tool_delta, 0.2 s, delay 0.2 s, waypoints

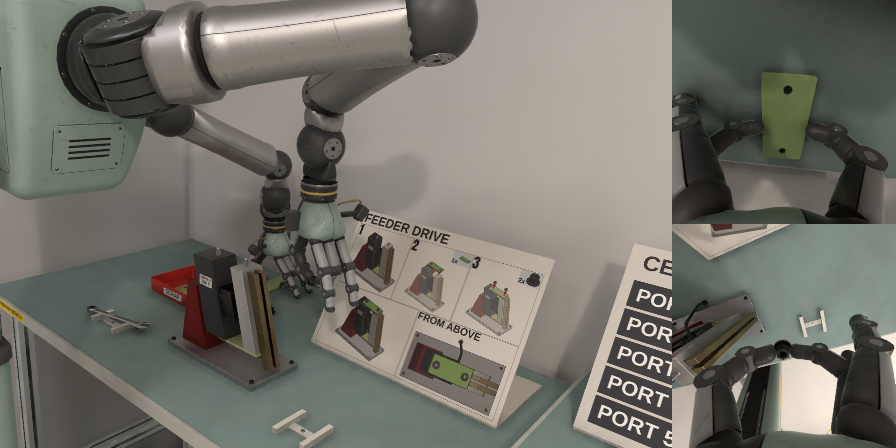R -15 383 954, 0 100 0, 58 0 -81, 14, tips 0 -18 129, 23 79 145, 0 14 131, -23 78 145. L -125 596 1460, 1 100 0, -81 1 59, 43, tips 0 32 129, 23 -96 135, 0 -28 130, -23 -97 134. Base. Camera 598, 2 28 96, 100 -6 0

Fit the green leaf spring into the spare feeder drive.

R500499500500500500486t500507497i500501500m500490494r500500500 L501502494499501500486t500494498i500503502m500507498r500502501 B500500500
